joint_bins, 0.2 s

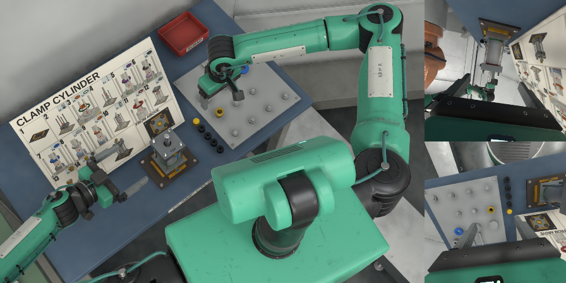R joints 84 40 -102 106 -100 75 -125, 545 -169 138, 1 0 -100, -22 98 0, 86. L joints 43 63 -84 113 -5 21 54, 463 134 138, 26 -94 -21, 96 26 0, 110. Torso joints 768. Base. Camera -90 230 1436, 36 -22 -91, -46 -89 4

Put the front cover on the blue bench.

134 119 133 134 134 137 141 198 128 128 128 128 128 128 128 255 128 128 128 128
